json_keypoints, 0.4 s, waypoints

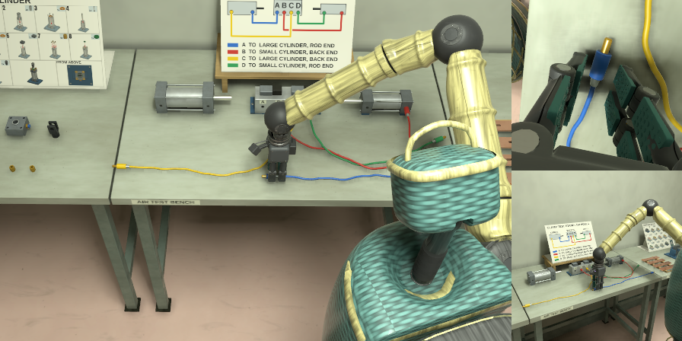R 650 68 32, 0 0 -100, 95 -30 0, 32. Base. Camera -388 500 1476, 58 -20 -79, -32 -95 1
{"arm": {"points": [649.6, 68.2, 152.0, 624.9, 76.2, 32.0, 674.4, 60.6, 31.9]}, "base": [0.0, 0.0, 0.000]}

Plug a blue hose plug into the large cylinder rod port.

{"arm": {"points": [649.3, 67.9, 142.0, 640.2, 71.6, 22.0, 659.1, 65.3, 22.0]}}
